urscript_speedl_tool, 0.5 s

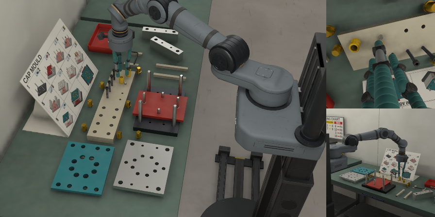R -132 1213 1470, 0 100 0, 36 0 -93, 30. Base. Camera 1304, 3 70 72, 100 -4 0

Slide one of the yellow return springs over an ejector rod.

speedl(in_tool([-0.001, 0.001, 0.068, 0.00, -0.01, 0.00]), a=5)
rq_move(194)
set_base([0.000, 0.000, 0.000])
